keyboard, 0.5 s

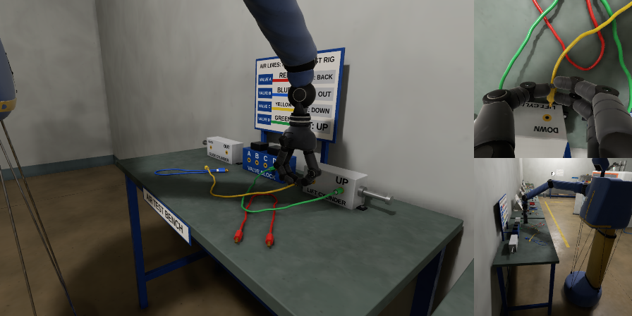R 180 277 759, 0 100 0, -65 0 76, 4, tips 0 -16 160, 15 10 161, -15 12 161. Base. Camera 336, 0 25 97, 100 0 0

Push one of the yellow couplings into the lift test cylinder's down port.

> d14 f6 w9 x4 B 0 0 -0.1
